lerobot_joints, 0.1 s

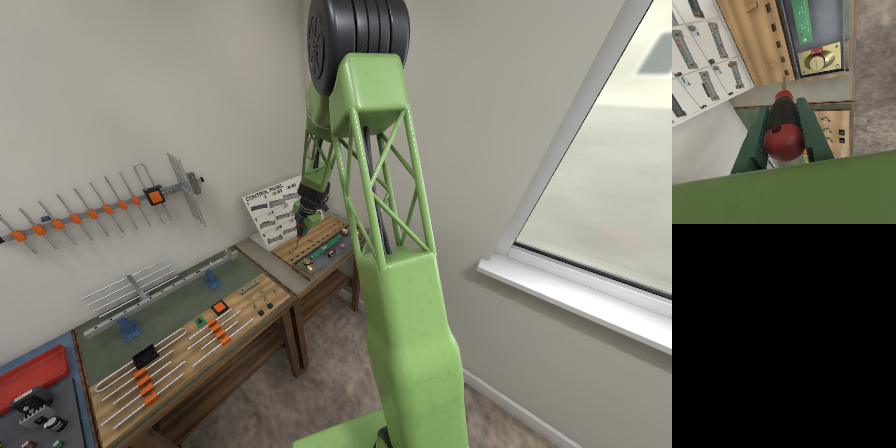R joints -4 28 119 41 17 26, 793 98 208, 32 22 -92, -79 -47 -39, 33. Torso joints 615. Base. Camera 24 170 760, 79 -23 -56, -28 -96 0
{"j1.pos": -4.0, "j2.pos": 28.0, "j3.pos": 118.7, "j4.pos": 40.6, "j5.pos": 17.2, "j6.pos": 25.6, "grip.pos": 31, "t1.pos": 614.8, "forward.pos": 0.0, "left.pos": 0.0, "turn_left.pos": 0.0}

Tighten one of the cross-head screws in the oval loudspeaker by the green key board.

{"j1.pos": -4.3, "j2.pos": 28.4, "j3.pos": 116.9, "j4.pos": 30.4, "j5.pos": 19.5, "j6.pos": 27.8, "grip.pos": 0, "t1.pos": 614.8, "forward.pos": 0.0, "left.pos": 0.0, "turn_left.pos": 0.0}
